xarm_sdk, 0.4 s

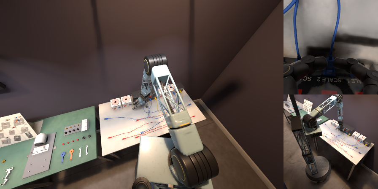R 673 273 931, 20 14 -97, -47 88 3, 9, tips 0 -18 156, 30 126 156, 0 14 159, -30 117 164. Base. Head 6 53. Camera 14 211 1994, 60 6 -80, 10 -100 0
arm.set_servo_cartesian([673.2, 273.0, 931.1, 178.5, 14.1, -152.4])
arm.set_gripper_position(51)
arm.move_thumb(0.0, -18.2, 156.3)
arm.move_index(30.3, 125.8, 155.9)
arm.move_middle(0.0, 14.3, 159.4)
arm.move_ring(-30.3, 117.1, 163.6)
base.move(0.0, 0.0, 0.0)
head.move(5.6, 52.7)

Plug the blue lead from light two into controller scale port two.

arm.set_servo_cartesian([677.2, 278.9, 931.0, 178.5, 14.1, -150.3])
arm.set_gripper_position(0)
arm.move_thumb(0.0, -2.4, 147.7)
arm.move_middle(0.0, -12.0, 141.7)
arm.move_ring(-30.3, 119.1, 162.4)
